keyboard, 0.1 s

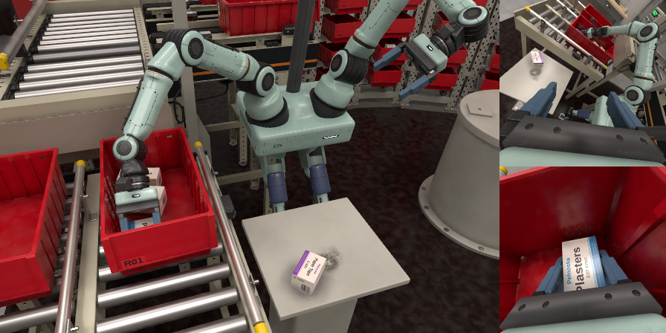R -247 657 572, 19 69 -69, -96 0 -27, 62. L 356 371 855, -81 55 -19, -44 -37 82, 94. Camera 787, 0 60 80, 100 0 0

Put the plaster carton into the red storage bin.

R> x10
